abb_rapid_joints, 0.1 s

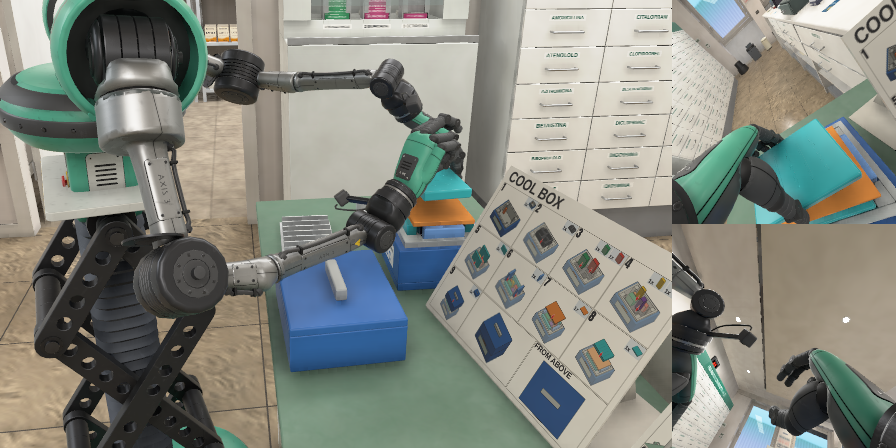R joints -4 33 -14 103 35 38 -6, 522 -218 312, 96 26 0, 0 0 100, 36, tips 15 21 124, 24 73 126, 6 72 125, -10 41 65, -22 39 59. L joints 63 5 -63 66 30 -70 44, 598 -59 191, -2 -1 -100, -98 18 2, 96, tips 15 11 123, 21 -102 125, 4 -101 126, -13 -100 121, -28 -96 107. Torso joints 366. Base. Camera -87 -1085 630, 38 83 -41, 91 -41 1
T_ROB_R: MoveAbsJ [-3.7,33.2,-13.8,103.4,34.8,38.2,-5.5], vmax, fine, tool0;
T_ROB_R: g_MoveTo 36.1;
T_ROB_R: Set_thumb [15.1,21.3,124.2];
T_ROB_R: Set_index [24.0,72.6,125.8];
T_ROB_R: Set_middle [6.2,72.3,125.4];
T_ROB_R: Set_ring [-9.7,40.5,65.3];
T_ROB_R: Set_little [-21.5,38.9,59.5];
T_ROB_L: MoveAbsJ [62.8,5.1,-63.4,66.4,30.3,-70.2,44.3], vmax, fine, tool0;
T_ROB_L: g_MoveTo 96.0;
T_ROB_L: Set_thumb [14.9,10.7,123.5];
T_ROB_L: Set_index [20.6,-101.7,125.4];
T_ROB_L: Set_middle [4.0,-100.5,125.6];
T_ROB_L: Set_ring [-12.6,-100.4,121.3];
T_ROB_L: Set_little [-27.6,-95.9,106.6];
Set_torso [365.8];
Set_base [0.0,0.0,0.0];

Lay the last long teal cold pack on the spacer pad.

T_ROB_R: MoveAbsJ [0.1,34.8,-13.7,99.8,35.2,38.0,-2.6], vmax, fine, tool0;
T_ROB_R: Set_thumb [15.3,21.5,124.2];
T_ROB_R: Set_index [24.0,72.7,125.8];
T_ROB_R: Set_middle [6.7,72.7,125.3];
T_ROB_R: Set_ring [-9.7,40.5,65.2];
T_ROB_R: Set_little [-21.5,38.7,60.0];
T_ROB_L: MoveAbsJ [61.0,5.5,-64.3,64.3,31.2,-64.2,38.5], vmax, fine, tool0;
T_ROB_L: g_MoveTo 82.1;
T_ROB_L: Set_thumb [13.4,-24.3,127.5];
T_ROB_L: Set_index [20.1,-85.1,128.4];
T_ROB_L: Set_middle [4.0,-89.5,126.1];
T_ROB_L: Set_ring [-12.3,-95.1,122.0];
Set_base [0.0,0.1,0.0];
